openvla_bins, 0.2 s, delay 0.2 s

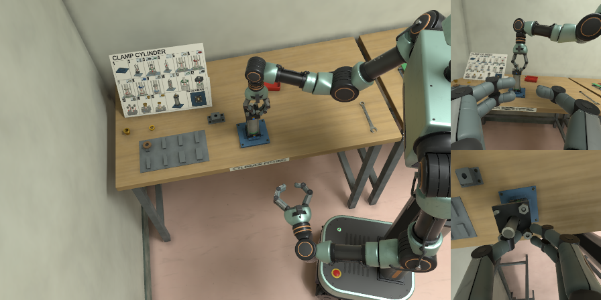R 128 -160 1618, 9 54 84, 99 -10 -4, 13, tips 0 -16 146, 12 15 147, -12 15 147. L 222 118 1379, -17 -87 46, 98 -19 2, 29, tips 0 24 129, 12 -23 131, -12 -23 131. Base. Camera 2317, -9 -54 -84

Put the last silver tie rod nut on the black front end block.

128 124 122 128 128 128 30 128 128 128 128 128 128 128 128 128 128 128 128 128 128 128 59 128 128 128 128 128 128 128 128 128 128 128 128
